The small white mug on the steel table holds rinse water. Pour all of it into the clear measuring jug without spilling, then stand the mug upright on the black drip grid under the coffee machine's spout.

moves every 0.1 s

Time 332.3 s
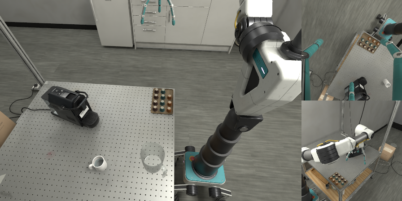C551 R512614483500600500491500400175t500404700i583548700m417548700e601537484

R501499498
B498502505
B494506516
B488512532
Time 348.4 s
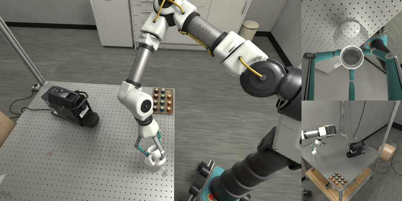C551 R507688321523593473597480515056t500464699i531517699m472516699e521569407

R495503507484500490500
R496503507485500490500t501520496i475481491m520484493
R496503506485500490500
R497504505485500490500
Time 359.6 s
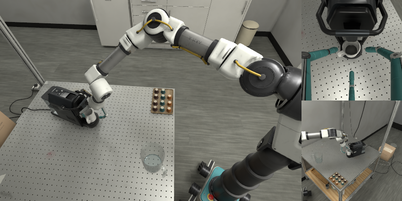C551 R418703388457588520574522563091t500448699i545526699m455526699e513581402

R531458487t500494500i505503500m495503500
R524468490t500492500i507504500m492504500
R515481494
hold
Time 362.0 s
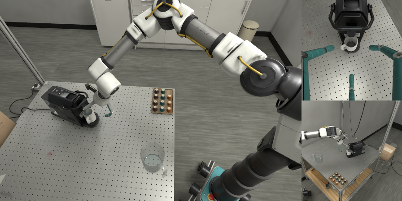C551 R426691384455587521574523563111t500438699i553531699m446531699e519572406

hold
hold
hold
hold
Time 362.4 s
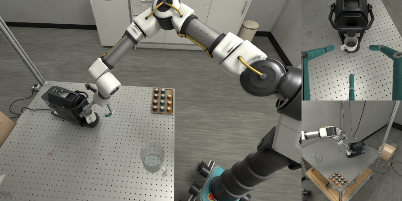C551 R426691384455587521574523563111t500438699i553531699m446531699e519572406

done
